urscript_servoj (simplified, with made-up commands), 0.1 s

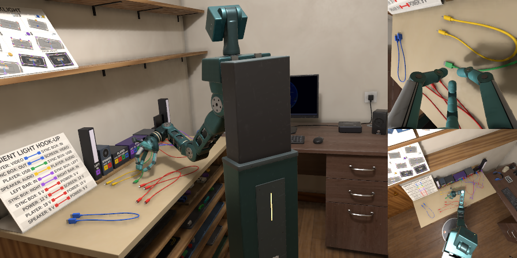R joints -12 38 72 82 -106 108, 486 278 878, -25 55 -80, 32 -73 -60, 23, tips 0 -20 153, 17 10 153, -17 10 152. Torso joints 575. Base. Camera -993 588 1426, 90 -37 -25, -40 -91 -9
servoj([-0.2011, 0.6662, 1.2536, 1.4256, -1.8457, 1.8826])
rq_move(216)
set_thumb([0.000, -0.020, 0.153])
set_index([0.017, 0.010, 0.153])
set_middle([-0.017, 0.010, 0.152])
set_torso([0.575])
set_base([0.000, 0.000, 0.0000])

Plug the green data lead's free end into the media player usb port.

servoj([-0.2537, 0.6918, 1.1336, 1.4006, -1.8651, 1.7697])
rq_move(212)
set_index([0.018, 0.011, 0.153])
set_middle([-0.018, 0.011, 0.152])
set_base([0.000, 0.000, 0.0003])
